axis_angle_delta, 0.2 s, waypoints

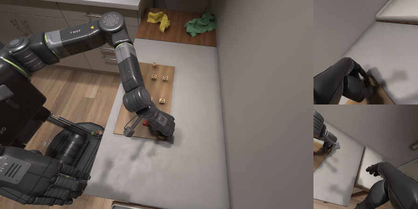R 421 -63 251, 0 0 -100, 100 0 0, 96, tips 15 -12 123, 21 106 124, 4 106 125, -13 107 122, -28 104 102. L 608 168 38, 0 0 -100, -100 7 0, 12, tips 15 -27 124, 15 -65 126, 7 -44 74, -10 -40 66, -21 -39 60. Camera 636 -21 638, -14 46 -87, 95 32 2

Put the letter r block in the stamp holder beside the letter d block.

right position: 0.0 0.0 0.0; rotation: 0.59 -0.79 0.18 0.1
left position: 0.0 0.0 0.0; gripper: 0.0; thumb: 0.0 -0.5 0.0; index: 0.0 0.4 0.0; middle: 0.0 0.0 0.0; ring: 0.0 0.0 0.0; little: 0.0 0.0 -0.1
